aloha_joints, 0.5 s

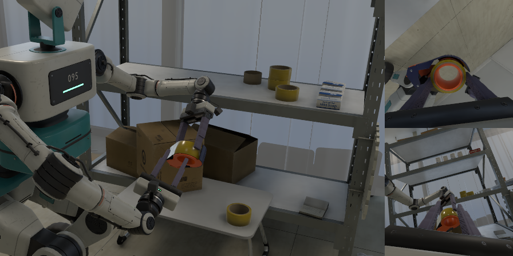R joints 70 19 -124 76 -126 -66 -139, 426 111 629, 0 94 34, 92 14 -37, 49. L joints 7 61 -1 99 109 -89 71, 394 293 589, 4 -74 -67, 84 -34 43, 94. Torso joints 36. Camera 897 -1053 1199, -32 88 -35, 94 35 3
[0.130, 1.059, -0.012, 1.734, 1.899, -1.558, 1.239, 0.73, 1.222, 0.330, -2.165, 1.322, -2.197, -1.151, -2.427, 0.39, 0.036]

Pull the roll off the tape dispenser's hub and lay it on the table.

[0.152, 0.938, 0.053, 1.842, 2.136, -1.526, 1.321, 0.66, 1.223, 0.331, -2.165, 1.323, -2.197, -1.151, -2.428, 0.39, 0.036]
